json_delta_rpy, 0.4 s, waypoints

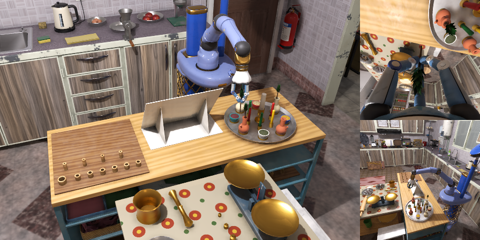R 699 -97 260, 25 -5 -97, 31 95 4, 1, tips 0 -9 147, 8 4 146, -7 4 147. Base. Camera 1939 -854 1176, -76 27 -59, 33 94 0

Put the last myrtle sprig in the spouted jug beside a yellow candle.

{"arm": {"position": {"x": 0.0, "y": -0.2, "z": 0.0}, "grip": 0.00, "thumb": {"thumb_x": 0.0, "thumb_y": 7.3, "thumb_z": -3.8}, "index": {"index_x": -6.3, "index_y": -5.5, "index_z": -4.0}, "middle": {"middle_x": 7.8, "middle_y": -5.1, "middle_z": -4.3}}, "base": {"forward": -0.1, "left": 74.3, "turn_left": 0.0}}
